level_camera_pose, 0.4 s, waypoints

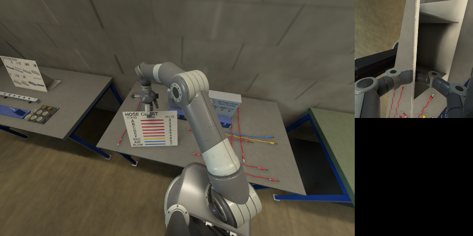R -180 656 454, 1 88 -47, -2 47 88, 0, tips 0 -12 157, 30 119 162, 0 9 160, -30 122 159. Base. Head 18 56. Camera 1698, 0 83 55, 100 0 0
R455664363501588453498547588000t500500500i500500500m500500500r500500500 B500500500 E500500

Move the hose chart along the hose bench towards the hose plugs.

R455659364502588453497547588000t500519486i500490507m500468474r500488510
